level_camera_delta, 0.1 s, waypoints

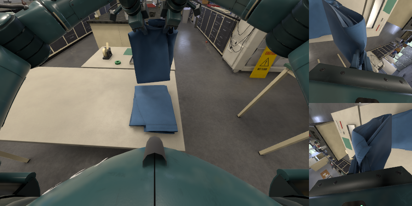R 51 126 586, -19 73 66, 2 67 -74, 10. L -43 131 584, 27 71 65, -2 -67 74, 9. Base. Head 0 48. Camera 533, 0 74 67, 100 0 0

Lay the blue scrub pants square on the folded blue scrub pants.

R498503503500499500497 L498503504500499499496 B500500500 E502499
